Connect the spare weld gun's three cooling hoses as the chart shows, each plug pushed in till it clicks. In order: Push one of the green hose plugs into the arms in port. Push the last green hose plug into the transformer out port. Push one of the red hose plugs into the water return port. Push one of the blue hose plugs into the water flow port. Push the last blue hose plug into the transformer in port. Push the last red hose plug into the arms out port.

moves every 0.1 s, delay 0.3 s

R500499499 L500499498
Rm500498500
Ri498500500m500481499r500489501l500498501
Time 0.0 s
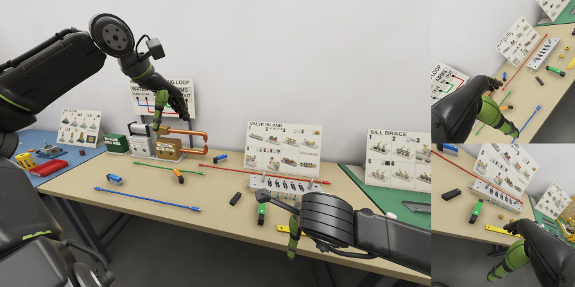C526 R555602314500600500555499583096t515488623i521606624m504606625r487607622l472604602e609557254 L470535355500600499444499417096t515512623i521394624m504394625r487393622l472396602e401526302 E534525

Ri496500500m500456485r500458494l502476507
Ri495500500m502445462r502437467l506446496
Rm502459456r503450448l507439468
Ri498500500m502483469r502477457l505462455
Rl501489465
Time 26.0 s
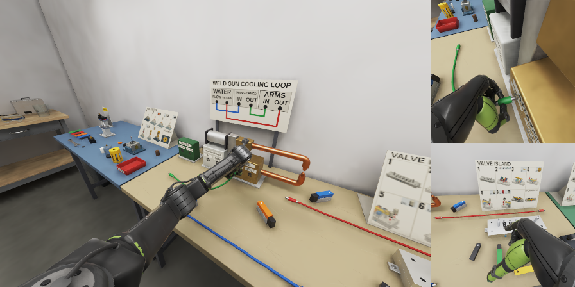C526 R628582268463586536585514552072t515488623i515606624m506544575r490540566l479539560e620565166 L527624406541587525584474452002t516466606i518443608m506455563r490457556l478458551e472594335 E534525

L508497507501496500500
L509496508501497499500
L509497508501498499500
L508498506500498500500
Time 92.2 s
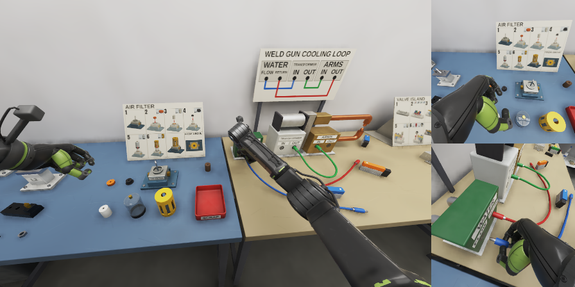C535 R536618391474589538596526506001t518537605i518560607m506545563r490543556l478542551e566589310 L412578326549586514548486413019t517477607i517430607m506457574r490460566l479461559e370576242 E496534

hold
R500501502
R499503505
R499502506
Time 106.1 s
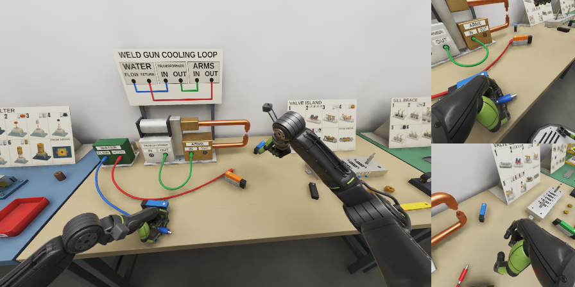C535 R553595371459586530583522551019t517523606i517571608m506544574r490540566l478539559e597588298 L457634309547587486471501404002t518464605i518438607m506457566r490460559l479460554e382607232 E496534

hold
Li501506498m500499499r499499499l500499499
R501498497500499500500 L499498498499499500500t500492497i501509497m500499500l500499500
R506495491500495500500 L497487498499499501500t501485492i503515492m500500501
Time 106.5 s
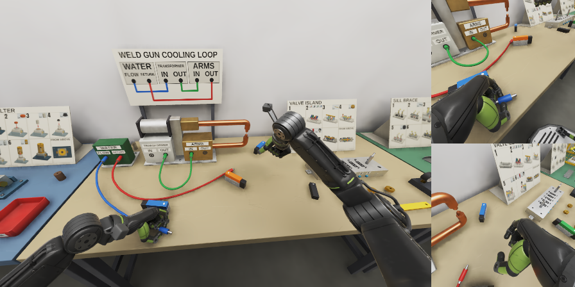C535 R553595371459586530583522551019t517523606i517571608m506544574r490540566l478539559e597588298 L457634309547587486471501404002t518464605i518438606m506456563r490458557l478459552e382607232 E496534

R512491484501491500500 L494474498499498501500t502481489i504518490m500500501
R518487476502487500500 L486463499498495501500i504518489
R521486471502484500500 L478458502498491501500m500500499
R522485470502483500500e534491470 L472461505498488499500e487477497
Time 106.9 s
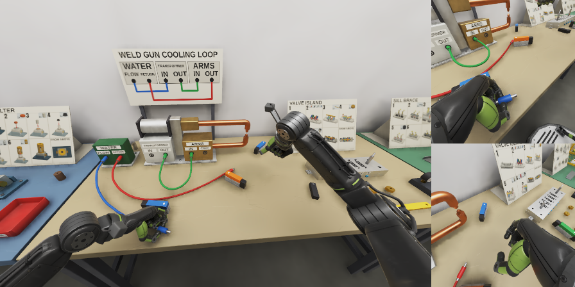C535 R554593369458586528581522555019t517523606i517571608m506544574r490540566l478539559e599588297 L456630308547587486472499404001t518464605i518439607m506455563r489457556l478458551e382606232 E496534

R522485471502483500500 L470467506497487497500e489480492
R522484471502483500500 L469472508497486495500
R522484470502483500500 L470476511497485493500
R522485470501483499500 L473482512498484493500
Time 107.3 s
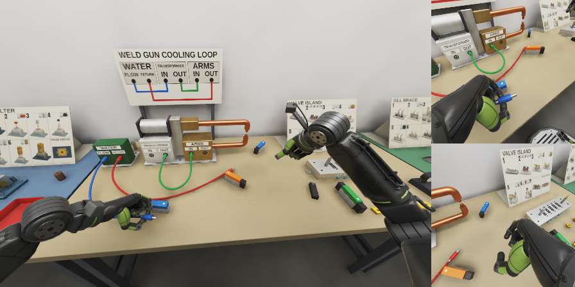C535 R563588357453586521566519573019t517523606i517571608m506544574r490540566l478539559e612586286 L446614310549587490486496401001t518463605i518439607m506455563r489457556l478458551e376597233 E496534

R520486472501484499500 L476486514498483495500
R516488477501487500500 L478490516498483497500
R511491484501491501500 L479494518498483499500
R505495492501495500500 L482498519498483500500
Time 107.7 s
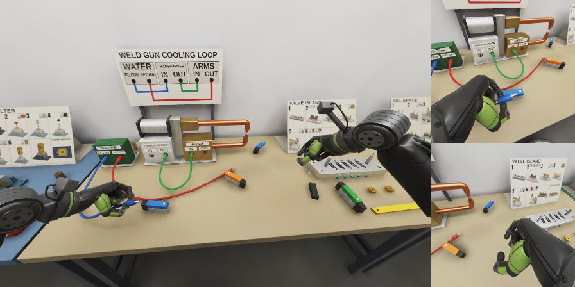C535 R572581345450586511546515588019t517523606i517571608m506544574r490540566l478539559e625581270 L435605316558581499509493401001t518463605i518439607m506455563r489457556l478458551e373592229 E496534

L484500521498482501500
L486502521498482502500
L486504521497483502500
L488504521497483501500
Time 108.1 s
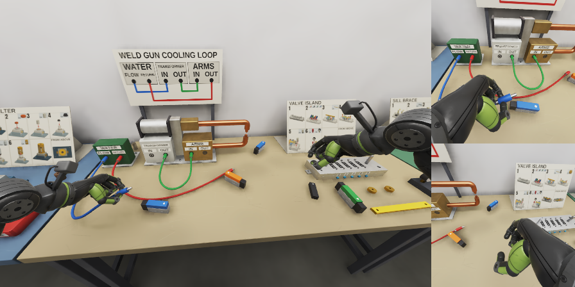C535 R576578339449586507535513593019t517523606i517571608m506544574r490540566l478539559e630575260 L426603324558580512534489407001t518463605i518439607m506455563r489457556l478458551e372590231 E496534

L490504522497482501500
L492504522496483502500
L493505522496483502500
L496506523496483502500
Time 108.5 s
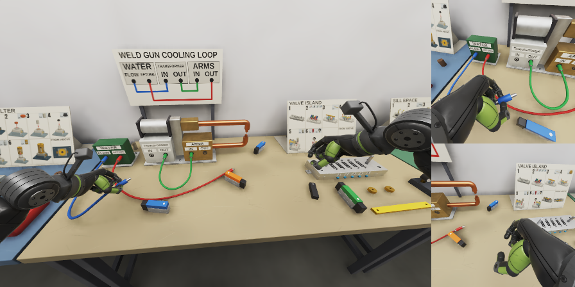C535 R576578339449586507536513593019t517523606i517571608m506544574r490540566l478539559e630575260 L420605334552582523558486419001t518463605i518439607m506455563r489457556l478458551e374591239 E496534

L498507524496483501500
L500507524496482501500
L502507524495482502500
L505508525495483501500
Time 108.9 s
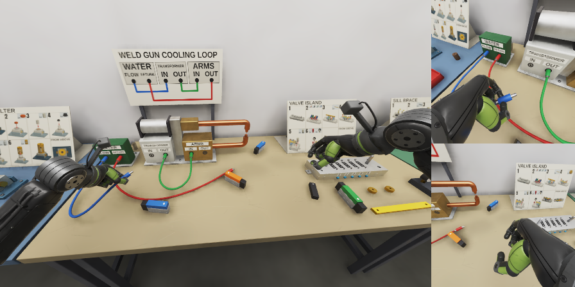C535 R576578339449586507536513592019t517523606i517571608m506544574r490540566l478539559e630575260 L417608345543585530576483438001t518463605i518439607m506455563r489457556l478458551e380596253 E496534

L507509525495483501500
L507509525495483500500
L506508525496483500500
L506509524498482499500
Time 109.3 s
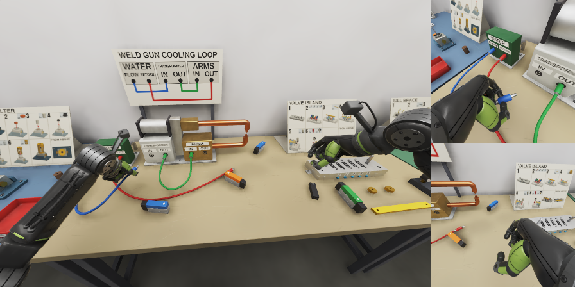C535 R576578339449586507536513592019t517523606i517571608m506544574r490540566l478539559e630575259 L418612356534588534590480462001t518463605i518439607m506455563r489457556l478458551e390600268 E496534

L506510524499482498500
L505510523499482498500
L505508520499483498500
L504506513499487499500
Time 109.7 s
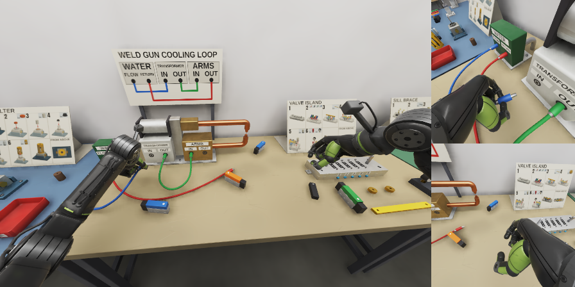C535 R576578338449586507536514592019t517523606i517571608m506544574r490540566l478539559e630575259 L420617367525590537597478488001t518463605i518439607m506455563r489457556l478458551e402600282 E496534

L502505508500491499500
L500502507500495499500
L498499506
L499498504
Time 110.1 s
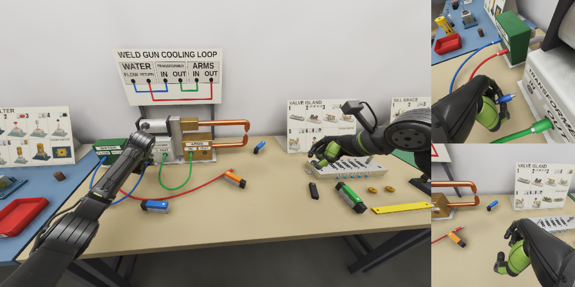C535 R576578338449586507536514592019t517523606i517571608m506544574r490540566l478539559e630575259 L422620375519590540596475510001t518463605i518439607m506455563r489457556l478458551e413598290 E496534

hold
hold
hold
hold
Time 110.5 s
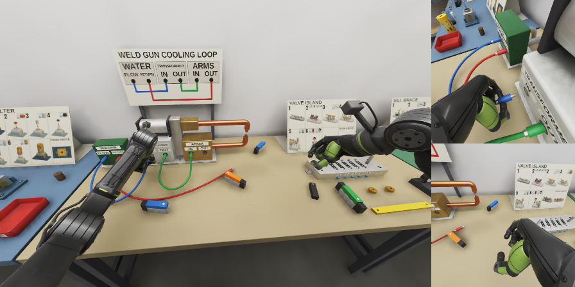C535 R576578338449586507536514592019t517523606i517571608m506544574r490540566l478539559e630575259 L422621378519590540596475513001t518463605i518439607m506455563r489457556l478458551e416596293 E496534

hold
R498498498 L498500499
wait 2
L498499499
L498499503500502500500
L497498507500504500500
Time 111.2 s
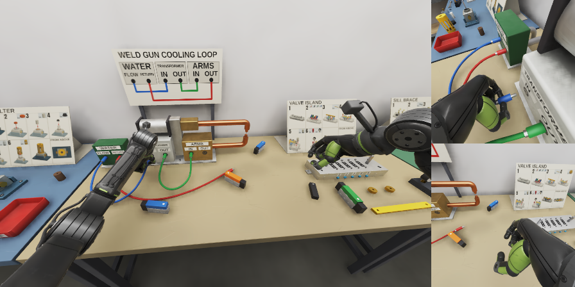C535 R576578338449586507536514592019t517523606i517571608m506544574r490540566l478539559e630575259 L422621378519590540596475513001t518463605i518439607m506455563r489457556l478458551e416597293 E496534

L498498507
L499498506
L499499504
L499499502
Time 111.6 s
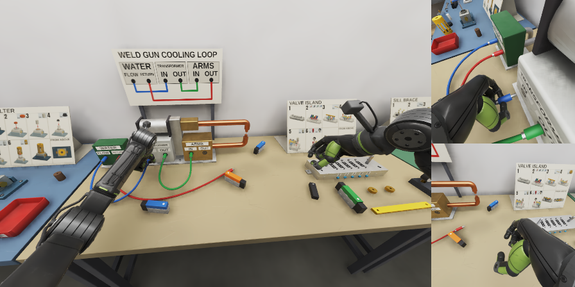C535 R576578338449586507536514592019t517523606i517571608m506544574r490540566l478539559e630575259 L421621380520590539596475509001t518463605i518439607m506455563r489457556l478458551e416596293 E496534

hold
hold
hold
L500498501
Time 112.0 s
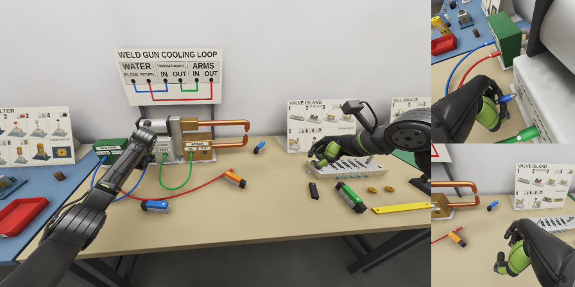C535 R576578338449586507536514592019t517523606i517571608m506544574r490540566l478539559e630575259 L421621382520590540596475509001t518463605i518439607m506455563r489457556l478458551e417594294 E496534

L501497502
L500497504
L499498504
L499499505
L499499505
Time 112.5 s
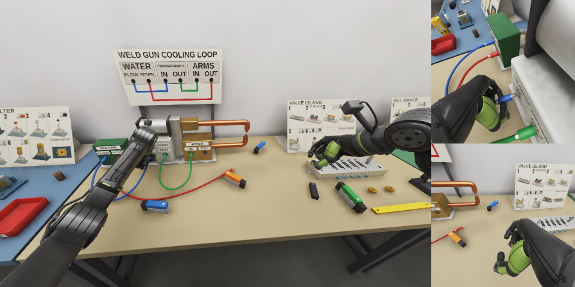C535 R576578338449586507536514592019t517523606i517571608m506544574r490540566l478539559e630575259 L422620383520590540596475509001t518463605i518439607m506455563r489457556l478458551e418594295 E496534

L499498504
L499498502501501500500
Le498497501
hold
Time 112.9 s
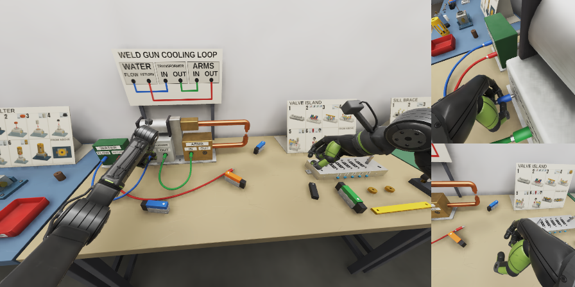C535 R576578338449586507536513592019t517523606i517571608m506544574r490540566l478539559e630575259 L421620385520590539596475510001t518463605i518439607m506455563r489457556l478458551e419592297 E496534

hold
L500498505500499500500
L501497508500497500500
L501497510500496500500
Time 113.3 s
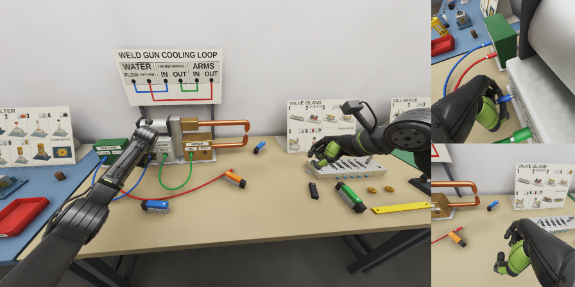C535 R576578338449586507536513592019t517523606i517571608m506544574r490540566l478539559e630575260 L421621385520590540596475509001t517463605i518439607m506455563r489457556l478458551e419592297 E496534

L501497510501497500500
L501497511501497500500
L501497512501498500500
L501497511501498500500
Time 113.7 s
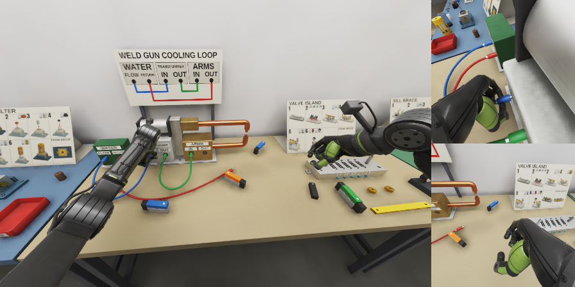C535 R576578339449586507536513593019t517523606i517571608m506544574r490540566l478539559e630575260 L421620388518590540596475514001t515463605i518439607m506455563r489457556l478458551e422590299 E496534

L502497508501498500500
hold
hold
L500498500
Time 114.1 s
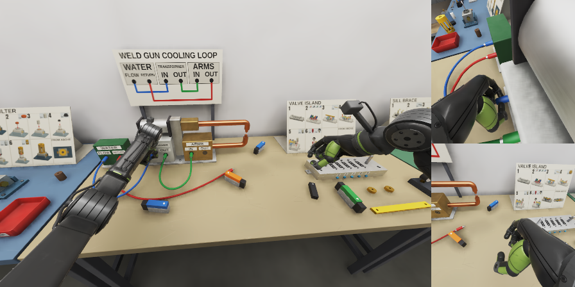C535 R576578339449586507536513593019t517523606i517571608m506544574r490540566l478539559e630575260 L421620390516590541595475518000t514462604i518439607m506455563r489457556l478458551e424587301 E496534

L499499495
L500500495t505488494i503514493m500500503r500501502l501501501
Lt503500499i501503498m500501506r501503504l501502505
L500499497t502509503i499496501m500501510r501502508l500501505
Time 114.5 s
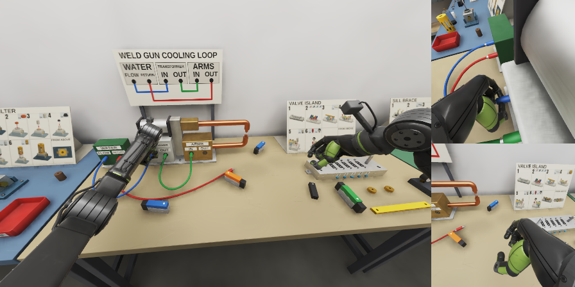C535 R576578339449586507536513593019t517523606i517571608m506544574r490540566l478539559e630575260 L421620389516589542595475518000t515462605i518439607m506455563r489457556l478458551e424588300 E496534

Lt501510502i498495501m500501508l500501504
Lt500510502i498495501m500500505
Lt500504500i499497500m500500503r500500502l500500502
L499500499t500500499i499500500m500500503r500500502l500500502
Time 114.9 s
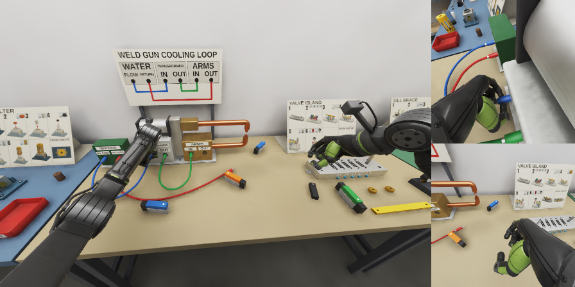C535 R576578338449586507536514592019t517523606i517571608m506544574r490540566l478539559e630575259 L421620387516589542595475518006t517467606i518436608m506457571r490460562l478460556e423589299 E496534

L498499499t500503499i500497499
L497493497
L495486494m499499502l501501501
L496482492501504500500m500499500
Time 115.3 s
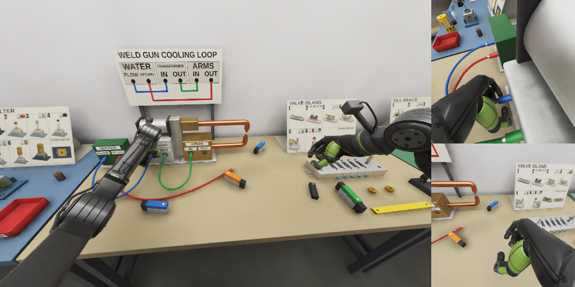C535 R576578338449586507536514592019t517523606i517571608m506544574r490540566l478539559e630575259 L421620387516590542595475518013t517473606i517433608m506457574r490460566l478460558e423589299 E496534

L498482491502509501500m500500499
L501480488504513502500
L506478485505515502500e478505488
L513481484504516502500
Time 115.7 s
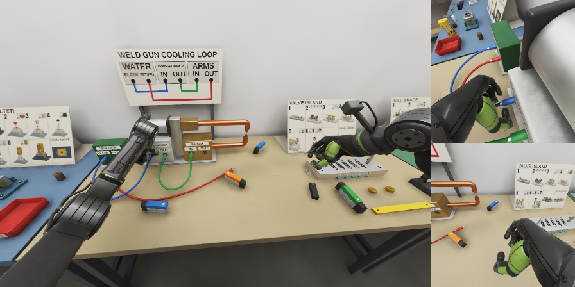C535 R576578338449586507535514592019t517523606i517571608m506544574r490540566l478539559e630575259 L420615385517589542596475514019t517477606i517430607m506456575r490460566l479461560e420589298 E496534

L518484485504517502500
L522489487504517502500
L524492488504517502500
L525494488504517502500
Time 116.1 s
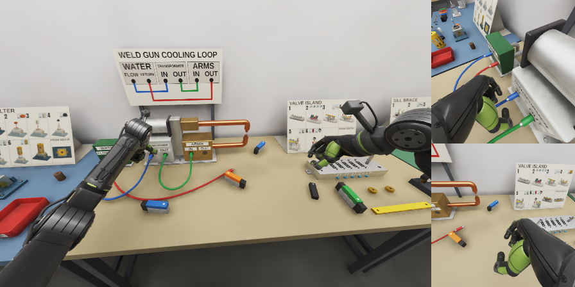C535 R576578338449586507535514593019t517523606i517571608m506544574r490540566l478539559e630575259 L425606379524587543597478490018t517477606i517430607m506457575r491460566l479461560e412592293 E496534

L525495488505517502500
L525496489505517502500
L525496489504516502500
L526495488504516502500
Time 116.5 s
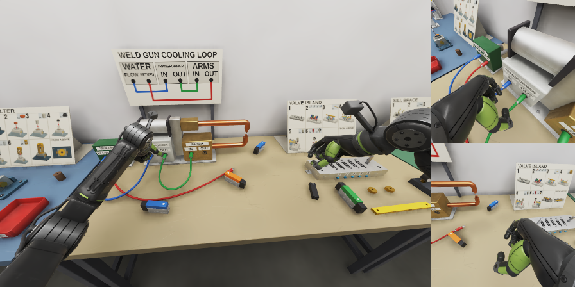C535 R576578338449586507536514592019t517523606i517571608m506544574r490540566l478539559e630575259 L436603374531586541592483465018t517477606i517430607m506457575r491460566l479461560e408595290 E496534

L525495488505517502500
L525495489505517502500e494502495
L525495489504517502500
L525495489504517502500
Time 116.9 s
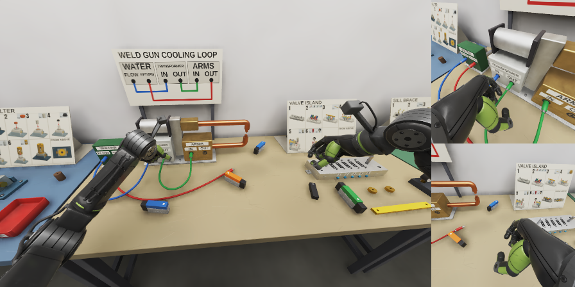C535 R576578338449586507536514592019t517523606i517571608m506544574r490540566l478539559e630575259 L448602370538584538581490442018t517477606i517430607m506457575r491460566l479461560e407598287 E496534

L525496489504516502500
L520496491504513501500
L514496493503509501500
L506498496501505500500
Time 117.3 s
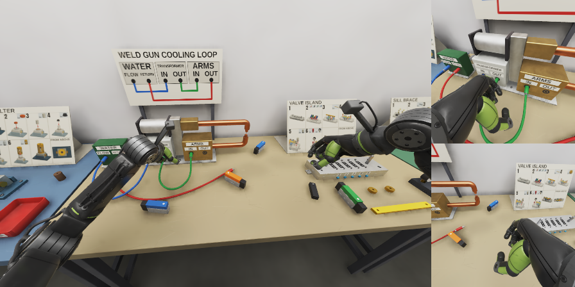C535 R576578338449586507536514592019t517523606i517571608m506544574r490540566l478539559e630575259 L459600365544583533564497423018t517477606i517430607m506457575r491460566l479461560e406599285 E496534

hold
hold
L499499499
hold
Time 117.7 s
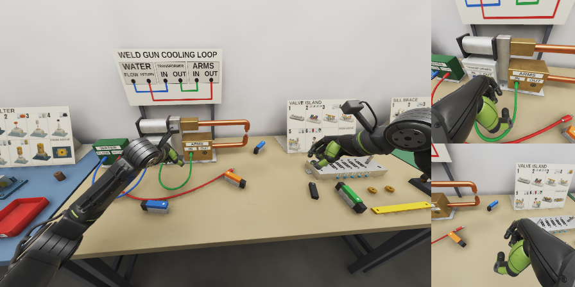C535 R576578338449586507536514592019t517523606i517571608m506544574r490540566l478539559e630575259 L465599363547583530555500416018t517477606i517430607m506457575r491460566l479461560e406600285 E496534

B500494500
B500483500
B499471500
B499461500
B499452499
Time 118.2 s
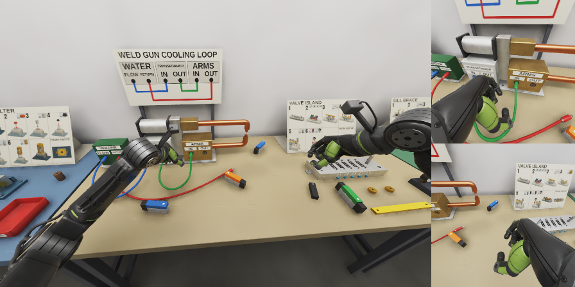C535 R576578338449586507536513593019t517523606i517571608m506544574r490540566l478539559e631575259 L465599363547583530555499416018t517477606i517430607m506457575r491460566l479461560e407600285 E496534

B499446499
B499445500
B499445500
B499447500
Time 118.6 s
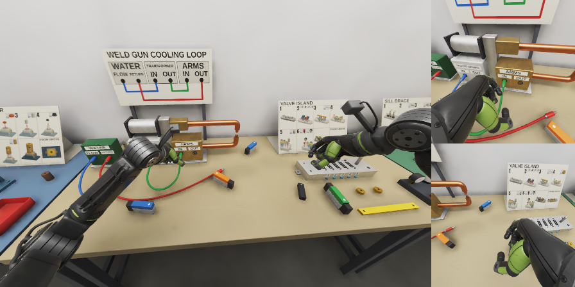C535 R577578338449586507536513592019t517523606i517571608m506544574r490540566l478539559e631575259 L466599363547583530555499416018t517477606i517430607m506457575r491460566l479461560e407600285 E496534

B499452500
B499460500
R497498499500500500500 B499470499
B500481499
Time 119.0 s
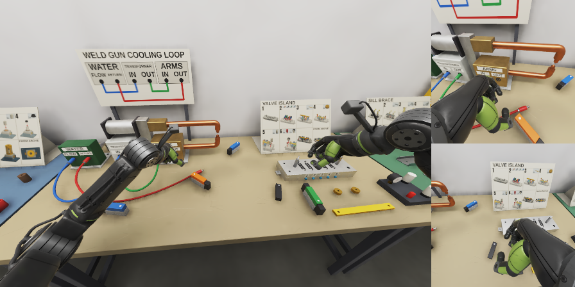C535 R576578338449586507536514592019t517523606i517571608m506544574r490540566l478539559e630575259 L465599363547583530555499416018t517477606i517430607m506457575r491460566l479461560e405600285 E496534

hold
hold
hold
hold
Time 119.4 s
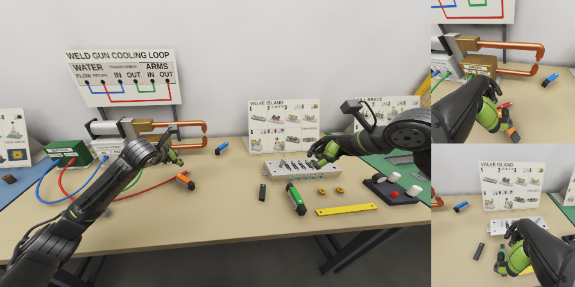C535 R575578338449586507535514592019t517523606i517571608m506544574r490540566l478539559e628575260 L464599363547583530555500416018t517477606i517430607m506457575r491460566l479461560e403600285 E496534

hold
hold
hold
hold
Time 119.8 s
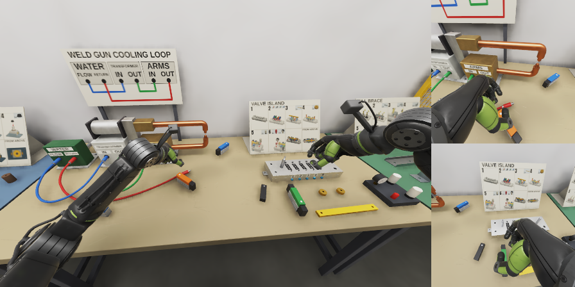C535 R576578338449586507535514593019t517523606i517571608m506544574r490540566l478539559e631575260 L465599363547583530555499416018t517477606i517430607m506457575r491460566l479461560e406600285 E496534

hold
hold
L500504506498499502500
L501510513495498505500
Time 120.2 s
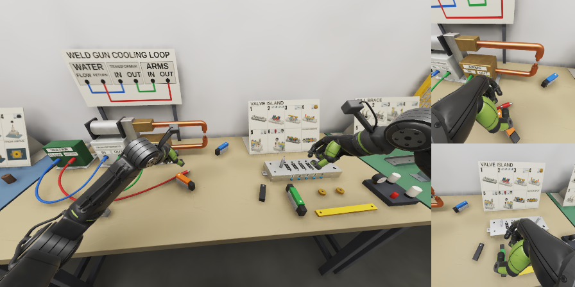C535 R576578338449586507536514592019t517523606i517571608m506544574r490540566l478539559e630575259 L465599363547583530555499416018t517477606i517430607m506457575r491460566l479461560e405600285 E496534

L502516519492496508500
L502521522491495509500
L502525520490496509500
L501527516490496510500
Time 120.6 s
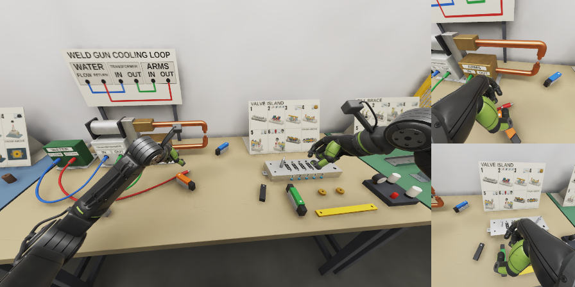C535 R576578338449586507536514592019t517523606i517571608m506544574r490540566l478539559e630575260 L465601366544585528556498417018t517477606i517430607m506457575r491460566l479461560e408599287 E496534

L501529512490495510500
L501529508491495509500
L500525504495497506500
L500518500498499503500
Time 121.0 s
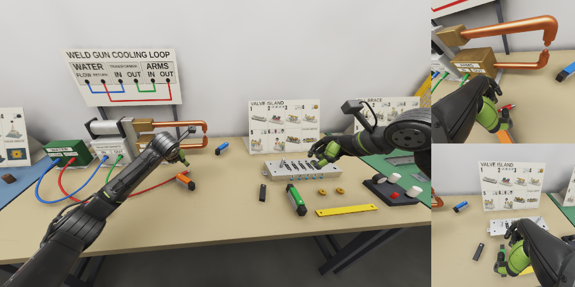C535 R576578338449586507536514592019t517523606i517571608m506544574r490540566l478539559e630575259 L465613374530594516561494421018t517477606i517430607m506457575r491460566l479461560e418595294 E496534

L499510498
L499503499
hold
hold
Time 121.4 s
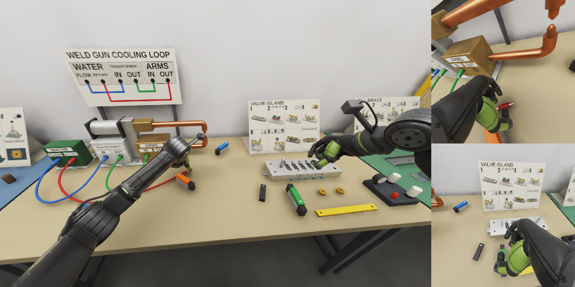C535 R576578338449586507536514592019t517523606i517571608m506544574r490540566l478539559e630575259 L465624376520598508566493425018t517477606i517430607m506457575r491460566l479461560e424596296 E496534

hold
hold
L496506499
L494514499500499500500e497503497
L494517500
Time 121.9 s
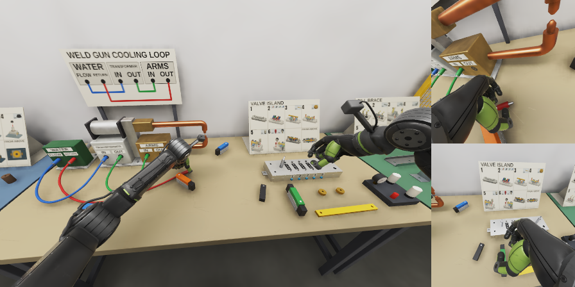C535 R576578338449586507536514592019t517523606i517571608m506544574r490540566l478539559e630575259 L466625376520598509566493425018t517477606i517430607m506457575r491460566l479461560e424596296 E496534

L497514501
L497509505
L496503510
L494499515500500500500
